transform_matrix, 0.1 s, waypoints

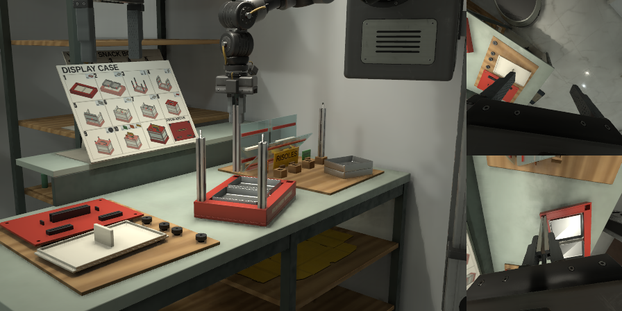R 525 -304 217, 0 0 -100, -100 -2 0, 18. L 432 421 427, 0 0 -100, 0 100 0, 110. Base. Camera -50 1121 454, 37 -90 -22, -92 -38 0
right matrix: 0.022 -1.000 0.001 0.525 -1.000 -0.022 -0.003 -0.304 0.003 -0.001 -1.000 0.217; gripper: 0.018
left matrix: -1.000 0.000 0.000 0.432 0.000 1.000 0.000 0.421 0.000 0.000 -1.000 0.427; gripper: 0.110
base: 0.000 0.000 0.000

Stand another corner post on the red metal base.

right matrix: 0.022 -1.000 0.002 0.524 -1.000 -0.022 -0.003 -0.305 0.003 -0.002 -1.000 0.214; gripper: 0.000
left matrix: -1.000 0.000 0.000 0.432 0.000 1.000 0.000 0.420 0.000 0.000 -1.000 0.427
